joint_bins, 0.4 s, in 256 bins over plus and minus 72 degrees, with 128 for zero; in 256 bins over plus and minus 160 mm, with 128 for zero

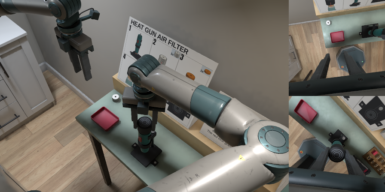R joints 92 35 -92 119 -89 88 -121, 509 -124 217, 0 0 -100, 43 -90 0, 51. L joints 96 36 -79 117 101 -101 75, 510 140 326, 0 0 -100, -15 -99 0, 48. Torso joints 758. Camera 125 -387 923, 53 37 -76, 57 -82 0

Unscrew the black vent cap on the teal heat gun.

128 128 128 128 128 128 86 81 128 128 128 128 128 128 128 95 128
